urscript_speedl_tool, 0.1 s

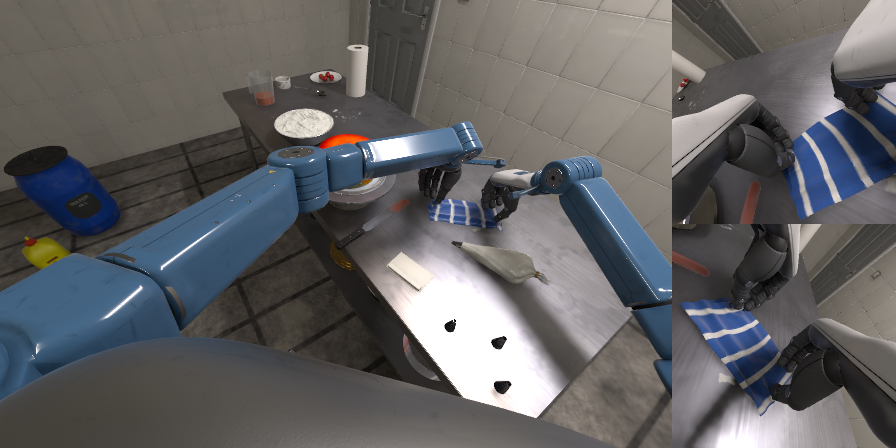R 520 629 619, 9 100 3, -16 -1 99, 35, tips 21 38 177, 30 94 178, 6 95 178, -17 96 172, -39 99 155. L 356 629 687, -4 99 -13, -21 -13 -97, 5, tips 22 -53 176, 30 -79 178, 6 -80 178, -18 -81 173, -39 -83 155. Camera 651, 0 75 67, 100 0 0

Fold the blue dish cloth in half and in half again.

speedl(in_tool([0.000, 0.000, 0.000, 0.00, 0.00, 0.00]), a=5) # right
rq_move(183) # right
set_thumb([0.000, 0.000, 0.000]) # right
set_index([0.000, 0.000, 0.000]) # right
set_middle([0.000, 0.000, 0.000]) # right
set_ring([0.000, 0.000, 0.000]) # right
set_little([0.000, 0.000, 0.000]) # right
speedl(in_tool([0.000, 0.000, 0.000, 0.00, 0.00, 0.00]), a=5) # left
rq_move(245) # left
set_thumb([0.000, 0.000, 0.000]) # left
set_index([0.000, 0.000, 0.000]) # left
set_middle([0.000, 0.000, 0.000]) # left
set_ring([0.000, 0.000, 0.000]) # left
set_little([0.000, 0.000, 0.000]) # left
